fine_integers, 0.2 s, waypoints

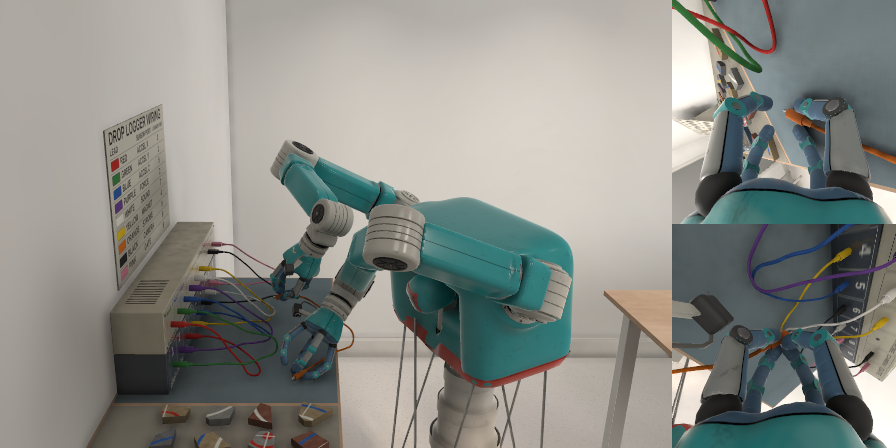R 441 -98 106, 40 -35 -85, -3 -93 37, 7, tips 0 -14 121, 6 0 116, 0 6 117, -12 0 121. L 466 82 23, 70 33 -64, -11 -83 -55, 35, tips 0 23 122, 26 0 123, 0 -26 123, -24 0 123. Base. Camera 809 1115 650, -36 -89 -29, -93 37 2
44097,-9760,10611,27092,680,5719,711,0,-1424,12113,551,0,11643,0,627,11706,-1218,0,12069,46550,8205,2293,-24281,4314,-9443,3545,0,2324,12228,2550,0,12297,0,-2560,12322,-2367,0,12250,0,0,0

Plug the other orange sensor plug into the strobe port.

44132,-9772,10603,27095,681,5711,0,0,-416,11554,-163,0,11163,0,-192,11210,492,0,10956,46455,8105,2248,-24315,4351,-9446,4010,0,2831,12425,2562,0,12292,0,-2573,12318,-2765,0,12350,-12,0,2
